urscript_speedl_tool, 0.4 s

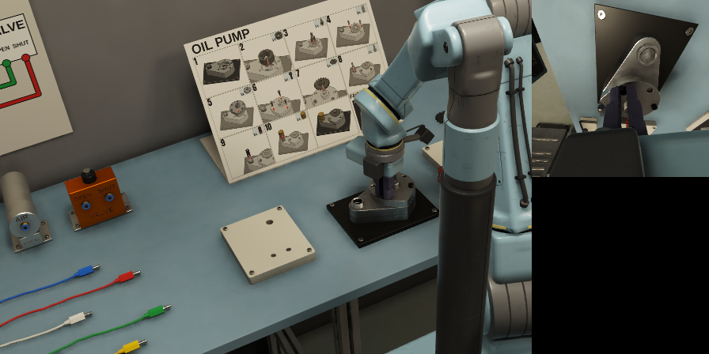R 114 899 1074, 0 100 0, -70 0 72, 8. Camera 972, -7 61 79, 99 12 0

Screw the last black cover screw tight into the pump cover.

speedl(in_tool([0.009, 0.003, 0.000, 0.00, 0.00, 2.01]), a=5)
rq_move(255)
